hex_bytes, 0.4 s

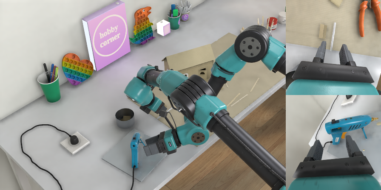R -73 1195 1108, -95 29 -8, 7 46 88, 67. L -32 1217 1346, 40 84 37, 68 0 -73, 40. Camera 1278, -5 65 76, 100 8 0

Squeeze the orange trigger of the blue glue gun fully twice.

7E88188328008008004987E87FB82F80080080091E
